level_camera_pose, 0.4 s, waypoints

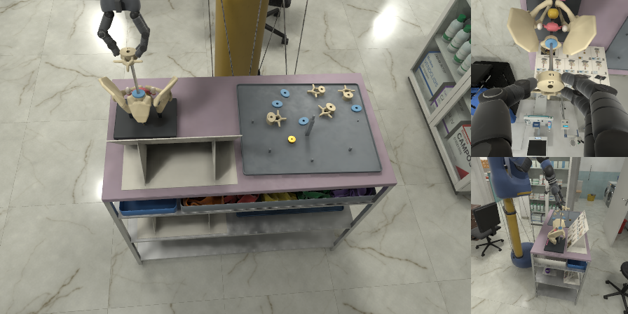R -276 879 887, 4 91 -41, 100 -1 8, 44, tips 0 -34 176, 15 31 178, -15 34 178. Base. Camera 2159, 5 86 51, 100 -6 0
R431720472504591459600499508044t500500500i500500500m500500500 B500500500

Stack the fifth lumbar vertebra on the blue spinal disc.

R431746472504591459600499508029t500511497i500491498m500491498
